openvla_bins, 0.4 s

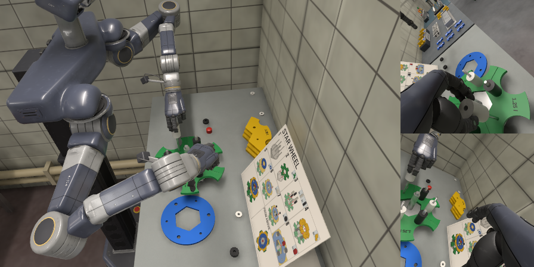R 3 105 844, 16 56 81, 40 -79 47, 96, tips 15 -12 123, 24 106 124, 6 106 126, -10 40 66, -21 39 60. L -102 -30 1151, 10 72 68, -5 -68 73, 24, tips 15 -25 124, 24 -63 125, 6 -66 125, -10 -42 56, -22 -42 51. Base. Camera 974, -7 -72 -69

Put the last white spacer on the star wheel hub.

128 128 128 128 128 128 255 128 128 128 128 128 128 128 128 128 128 128 128 128 128 128 131 148 147 128 128 128 24 128 128 128 128 128 128 128 128 128 128 128 128 128 128 128 128 128 128
